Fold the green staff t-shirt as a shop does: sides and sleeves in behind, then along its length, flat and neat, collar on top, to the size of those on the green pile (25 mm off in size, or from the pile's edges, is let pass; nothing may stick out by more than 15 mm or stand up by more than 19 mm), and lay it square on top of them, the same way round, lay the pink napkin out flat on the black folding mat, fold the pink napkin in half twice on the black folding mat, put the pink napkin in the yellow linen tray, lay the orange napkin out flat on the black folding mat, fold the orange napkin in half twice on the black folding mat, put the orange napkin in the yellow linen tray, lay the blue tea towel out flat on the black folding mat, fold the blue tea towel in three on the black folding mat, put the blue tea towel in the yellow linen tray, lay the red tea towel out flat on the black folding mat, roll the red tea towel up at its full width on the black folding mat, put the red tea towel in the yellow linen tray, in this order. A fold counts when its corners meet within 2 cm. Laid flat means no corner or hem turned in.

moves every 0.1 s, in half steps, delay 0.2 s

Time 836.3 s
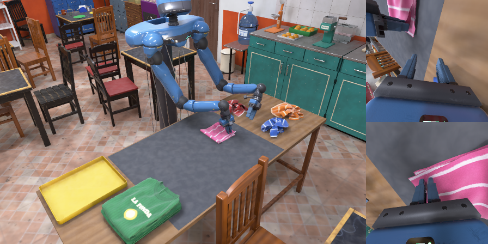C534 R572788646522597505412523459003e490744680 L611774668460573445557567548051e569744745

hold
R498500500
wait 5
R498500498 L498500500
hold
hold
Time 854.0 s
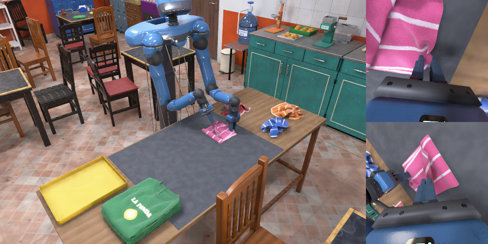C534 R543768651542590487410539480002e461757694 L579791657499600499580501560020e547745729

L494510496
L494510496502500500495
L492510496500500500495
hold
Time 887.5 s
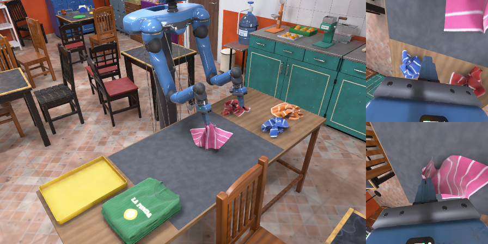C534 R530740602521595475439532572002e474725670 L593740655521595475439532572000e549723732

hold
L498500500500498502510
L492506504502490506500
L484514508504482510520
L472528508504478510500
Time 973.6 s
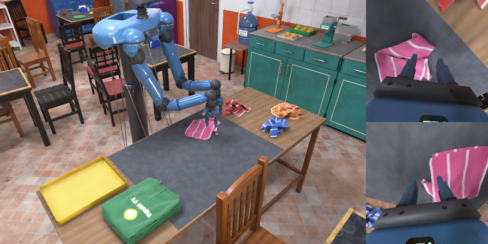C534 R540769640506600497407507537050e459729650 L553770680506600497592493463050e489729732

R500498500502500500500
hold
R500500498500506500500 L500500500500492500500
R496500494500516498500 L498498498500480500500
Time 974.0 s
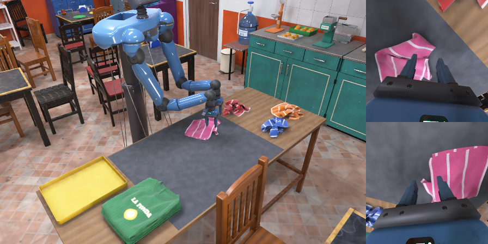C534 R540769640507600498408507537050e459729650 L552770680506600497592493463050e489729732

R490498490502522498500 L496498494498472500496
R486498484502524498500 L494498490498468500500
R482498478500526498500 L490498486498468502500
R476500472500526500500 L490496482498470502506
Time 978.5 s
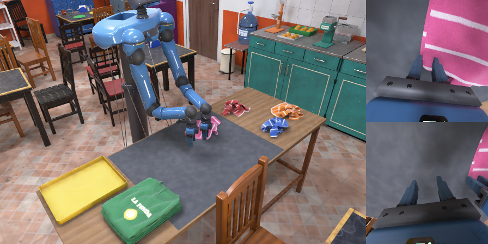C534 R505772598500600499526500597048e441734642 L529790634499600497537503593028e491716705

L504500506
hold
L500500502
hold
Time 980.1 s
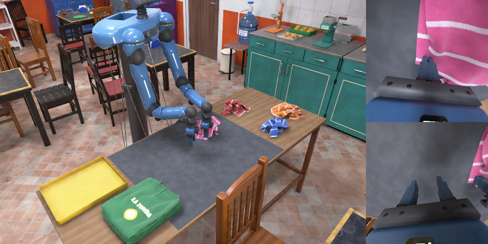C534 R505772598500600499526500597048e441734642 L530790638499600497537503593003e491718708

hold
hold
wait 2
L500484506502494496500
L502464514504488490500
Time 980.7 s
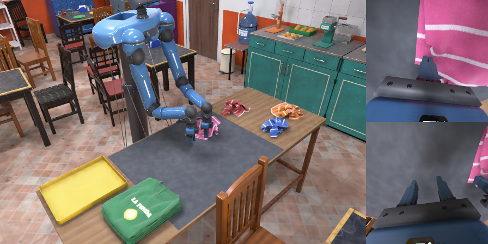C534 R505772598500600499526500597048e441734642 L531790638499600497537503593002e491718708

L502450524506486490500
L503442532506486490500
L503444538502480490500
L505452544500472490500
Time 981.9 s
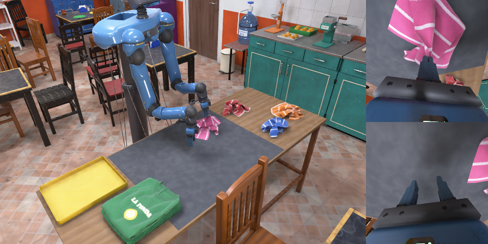C534 R505772598500600499526500597048e441734642 L533764667518598501484502599002e480731728

L503490550492466492500
L503494536492468494500
L502496518494480496500
hold
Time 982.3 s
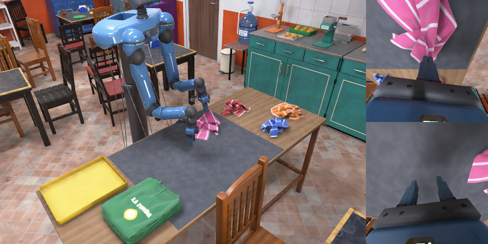C534 R505772598500600499526500597048e441734642 L534762679523597500460509591002e476734738

hold
hold
L500500500
hold
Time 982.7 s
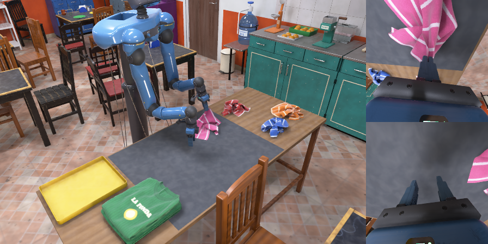C534 R505772598500600499526500597048e441734642 L534761681525597500454511588002e474734740

hold
R508502510500502500500
R516504520500504500500
R525508536500506500500
R533512553
R543514565500504500500
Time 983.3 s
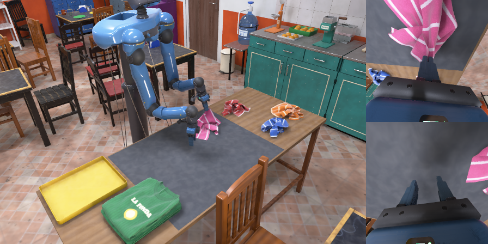C534 R506773600500600499527500596048e441734643 L534761681525597500455511588002e474734740

R549518571500506500500
R551520573
R551522573502504500500
R545522569502504500500
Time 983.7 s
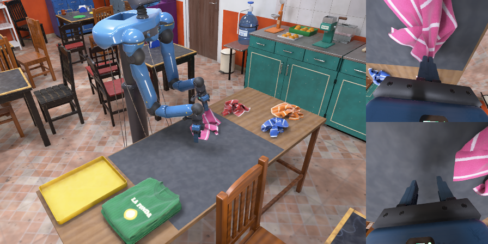C534 R516776614500600499531501595048e444733646 L534761681525597500455511588002e474734740

R539522561500504498505
R527524544500506498500
R516524526
R508524512
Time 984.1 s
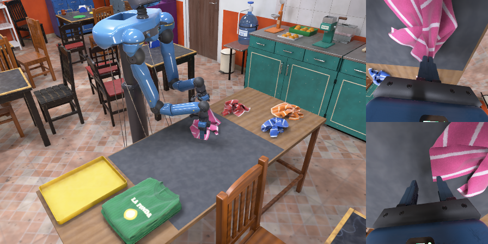C534 R526781629500600499534501594048e449732648 L534762681525597500455511588002e474734740

R502524502502502500497
R500526500
R500526500
R498520500500498500507
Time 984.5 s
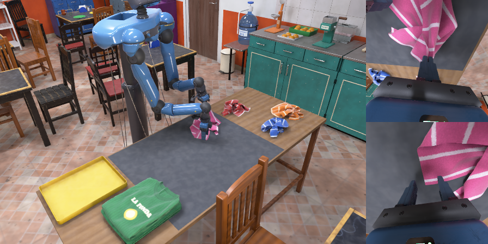C534 R528787632500600500536500593053e450732649 L534761681525597500455511588002e474734740

R498512500
R498508500
hold
R498508498498500500492
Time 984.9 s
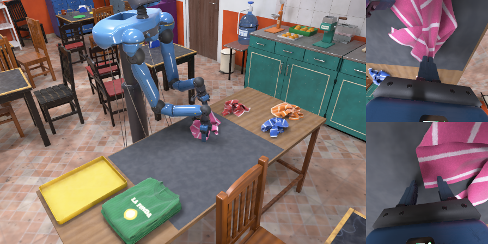C534 R528791632500600500535500593050e450732649 L534761681525597500455511588002e474734740

hold
hold
hold
hold
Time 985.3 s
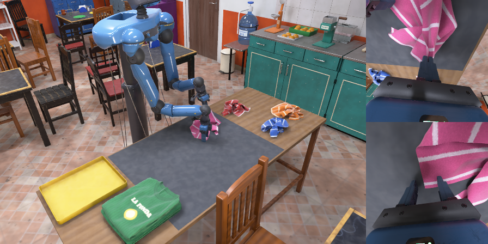C534 R528791632501600500535500594050e450732649 L534761681525597500455512588002e474734740

hold
R498508500498502502492
R500508504
R500508506498500502491
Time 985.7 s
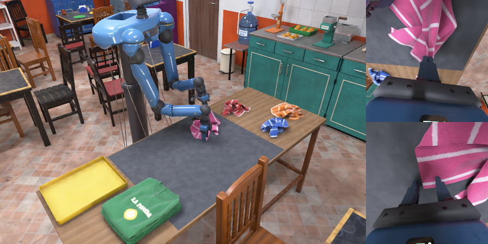C534 R528791632501600500535499594043e450732649 L534761681525597500455512588002e474734740

R500508508
R500508510500500502490
R502508510
R502508510500500500492
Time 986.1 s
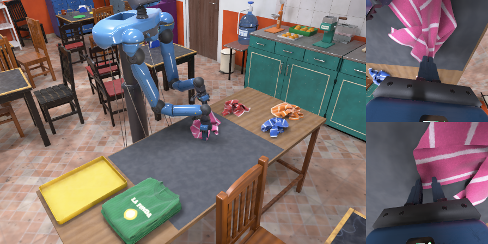C534 R529791633500600500536500593026e450732649 L534761681525597500455511588002e474734740

R502508510
R502508510500500502495
R502508510
R500508508
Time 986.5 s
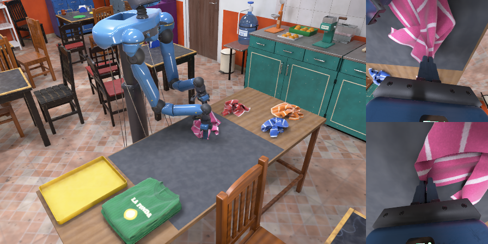C534 R530791635501600500536500593008e451732650 L534761681525597500455511588002e474734740

hold
R498508504500500500500
hold
R498508502
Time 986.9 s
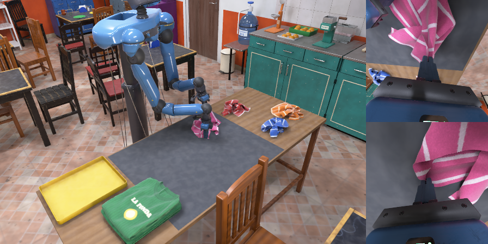C534 R530791637500600500536500593002e451732650 L534761681525597500455511588002e474734740

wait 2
R498504502
R498500502
R496490500
R496480498
R498474498
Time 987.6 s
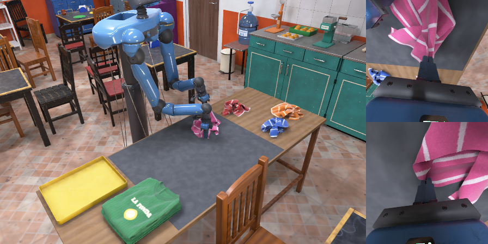C534 R530791637500600500536500593002e451732650 L534762681525597500455511588002e474734740

R496470496
R498460486500508496500 L500492496498494498500
R498454476500516492500 L500484492498488496500
R499450466500520492500 L500478490498486496500
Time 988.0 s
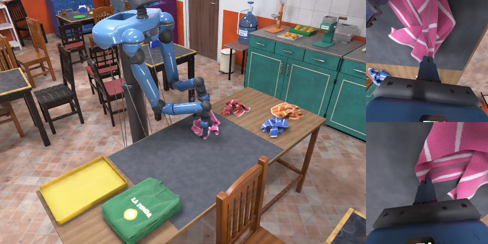C534 R530785636500600500536500593002e451732650 L534761681525597500455511588002e474734740

R497448460500520492500 L502474488496486496500
R499450458502522492500 L500474486496486496500
R501454460502522492500 L498476488494484496500
R503458458502522492500 L500476488494484496500
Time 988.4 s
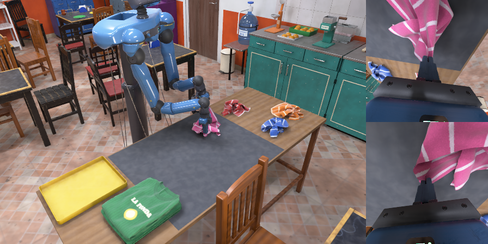C534 R529774629507600499549497587002e449732648 L534757679527596500446515583002e476734737

R503462458502522490500 L500478490494484496500
R501470468502522490500 L500484492496482494500
R500480478502522492500 L500488494496484494500
R500490488 L500494496496490498500
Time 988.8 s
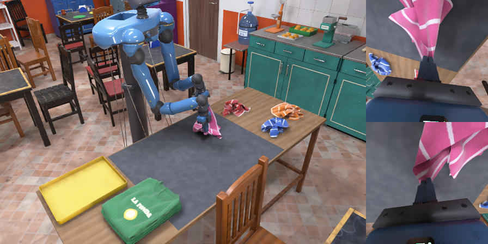C534 R529765620514599500563492578002e450732645 L534752676530595500437520575002e477733735

R500496498500504498500
hold
hold
hold
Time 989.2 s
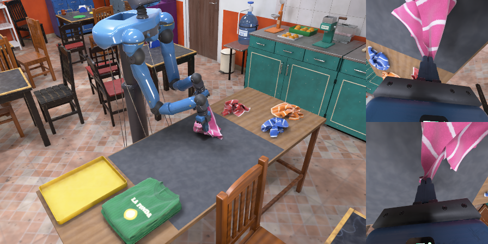C534 R529762617518598499570488571002e449732645 L534750675532595500432523569002e477733734

hold
hold
R502494496502508496500 L500496500498494496500
R504488492504516490500 L500492498494486492500
R504480486506518486500 L500486494492484490500
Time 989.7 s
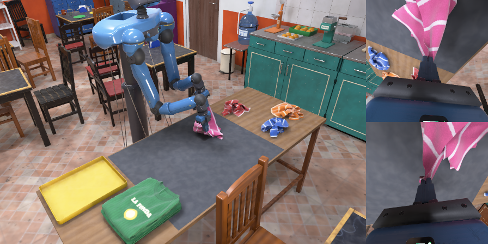C534 R529762617518598499570488571002e449732645 L534750675532595500432523570002e477733734

R502472480506518486500 L500480492492486490500
R502466474506518488500 L500476490492486492500
R505462468506518488500 L500474490492484492500
R507456466506518486500 L500472488492484490500
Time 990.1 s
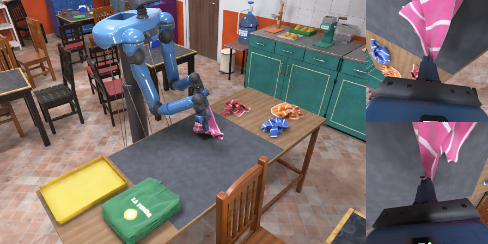C534 R530758614526596500577479561002e447732644 L535747674539592499427531561002e476733734

R507452464504518486500 L500470486492484490500
R505452462504518488500 L500470486492486492500
R505452462506518488500 L500470486492486492500
R505456464506518488500 L502470488492484492500
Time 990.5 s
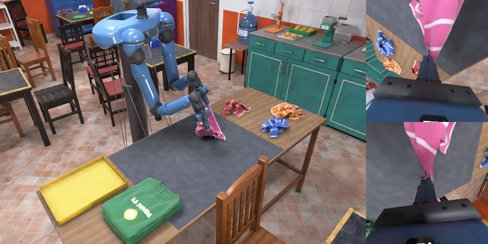C534 R531749607536593500582469548002e448732641 L535741671545589498423540549002e476732731

R503460466506518488500 L500470488492484490500
R503460466508516486500 L500470486492486490500
R501458466508516486500 L500470486490486490500
R499458464510516486500 L498468484488486490500
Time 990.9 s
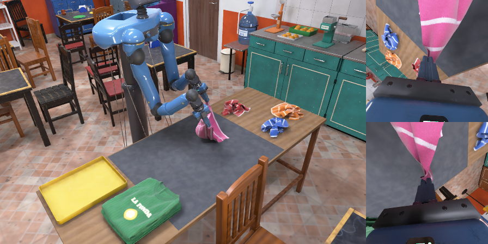C534 R532739599544590499584459535002e450730636 L535735668551586499421548538002e476731727

R499456462510516486500 L498466484488486490500
R501456462510516486500 L500464484488484490500
R501460464510516486500 L500466484490484492500
R501464466512516486500 L500468484490486492500
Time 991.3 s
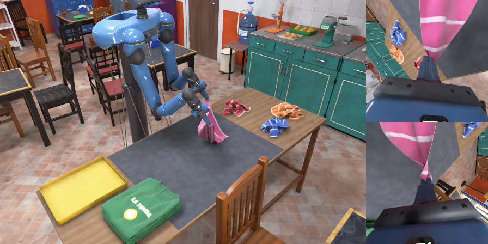C534 R532729591554584499583448521002e452728631 L535728665558582497421556525002e476730724

R500468472512516486500 L500472486488486490500
R500476478510518486500 L500480494490484490500
R500482484508516488500 L500486498490486490500
R500490492504510492500 L500494502494492494500
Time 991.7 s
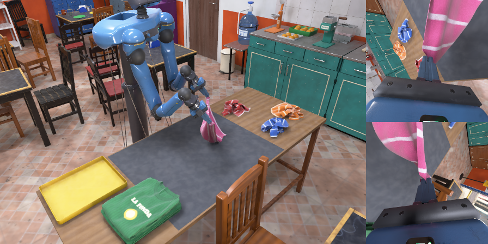C534 R532722584562578500578438506002e452727626 L535721661563577497423563511002e476728719

hold
hold
L502500504502498500500
hold
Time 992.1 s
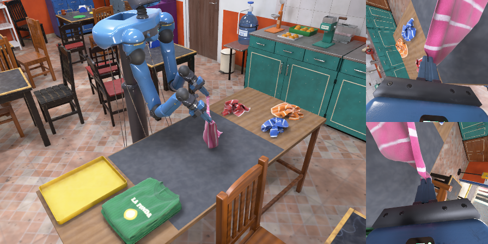C534 R532719582567575498575433498002e451727626 L534719660567574497426567503002e475728719

hold
hold
hold
hold
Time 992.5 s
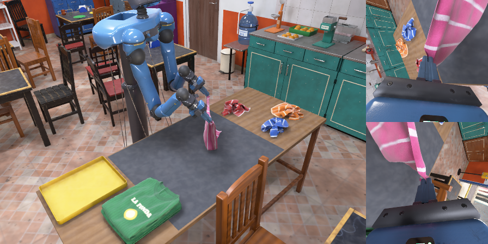C534 R532719582567575498575433498002e451727626 L535719660567574497426567502002e476728718

hold
R500496498 L500498504
R500484498e500484500 L500486504e500486500
R500468498e498468500 L502470504e500468502
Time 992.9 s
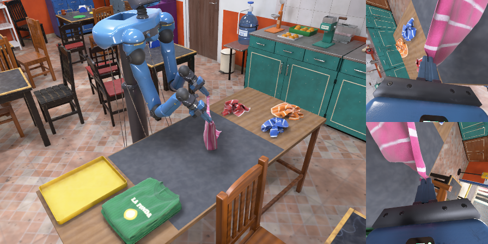C534 R532719582567575498575433498002e451727626 L535719660567574497426567502002e476728718

R498456498e500458500 L500458504e502458500
R498448498e504456496 L500450506e502456494
R500450498e504456496 L500450506e502458494
R500458498e500460500 L502460504e500460500
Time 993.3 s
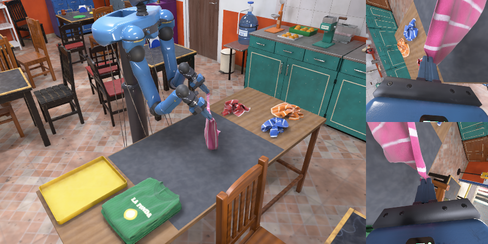C534 R532713582567575498575433498002e451721626 L535713660567574497426567502002e476722718

R500462498e498460500 L502464504e500460502
R500460498e500460500 L500462504e500460502
R498460498e500460500 L500460504e500460500
R498464498e498462502 L500466506e500462504
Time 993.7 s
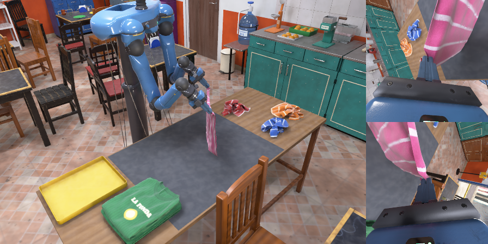C534 R532703582567575498575433498002e451712626 L535702660567574497426567502002e476713717

R498474498e494466506 L500478506e498466510
L502492504
L502500504
hold
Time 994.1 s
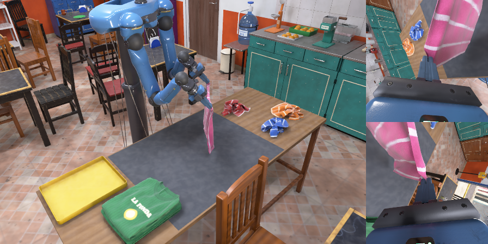C534 R532695582567575498575433498002e451704626 L535695660567574497426567502002e476704718

hold
hold
hold
hold
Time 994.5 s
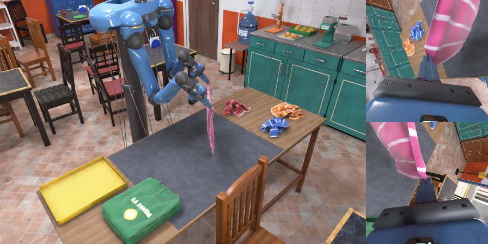C534 R532695582567575498575433498002e451703626 L535695660567574497426567502002e476704719

hold
hold
R500500498
hold
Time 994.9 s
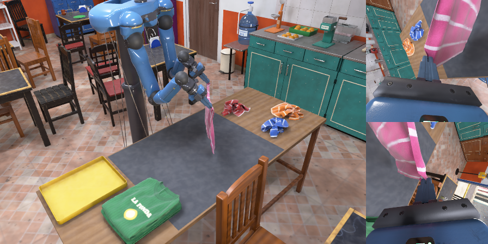C534 R532695582567575498575433498002e451703626 L535695660567574497426567502002e476704718

hold
hold
hold
hold
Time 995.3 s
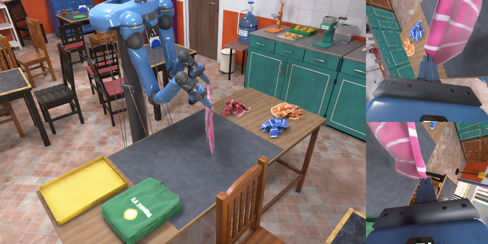C534 R532695582567575498575433498002e451703626 L535695660567574497426567502002e476704718

hold
hold
hold
hold
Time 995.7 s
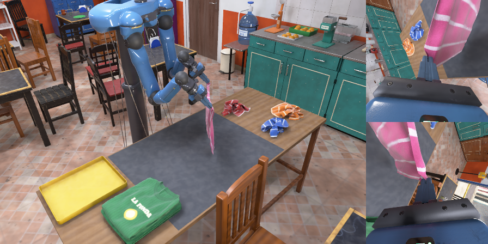C534 R532695582567575498575433498002e451703626 L535695660567574497426567502002e476704718

hold
hold
hold
hold
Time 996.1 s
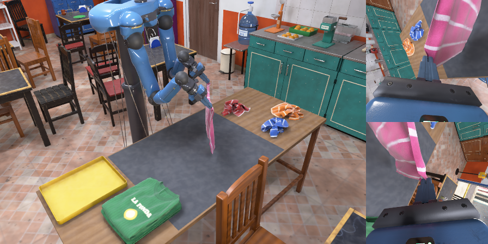C534 R532695582567575498575433498002e451703626 L535695660567574497426567502002e476704718

hold
hold
hold
hold
hold
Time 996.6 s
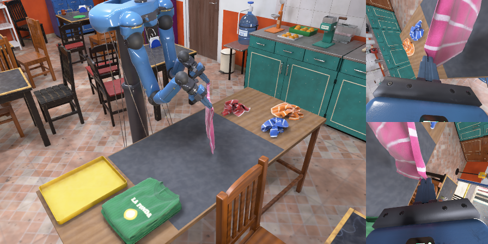C534 R532695582567575498575433498002e451703626 L535695660567574497426567502002e476704718

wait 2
B498498504
B494495513
B488490524
B483485534
B479480542
B475476551
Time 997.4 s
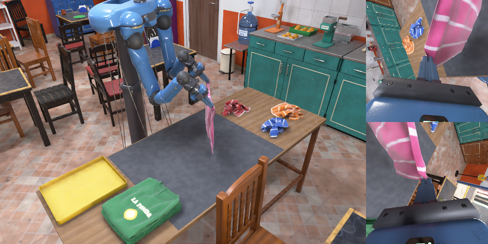C534 R535695585566575501575434501002e451703626 L534695664567574500426567499002e472704719

B472472558
B469469564
B468468568
B466466571
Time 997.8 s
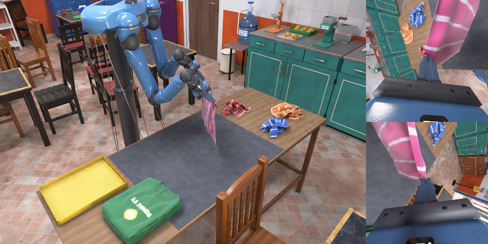C534 R538695597566575511574433512002e450703625 L526695675566574510427567488002e457704721

B466466572
B466466573
B467467570
R502500498500500500500 B468468566
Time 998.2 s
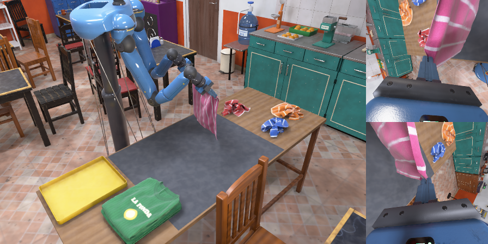C534 R542695615562575525569433528002e449703624 L513695688562574524431567473002e435704718

B471471561
B474475555
B477479547
B481483538
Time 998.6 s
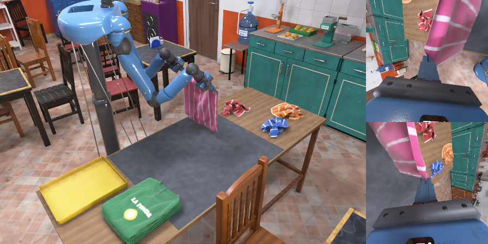C534 R541695633556574537562433541002e449703622 L497695698556574536438567459002e416704712

B486487529
B491492518
B496496508
hold
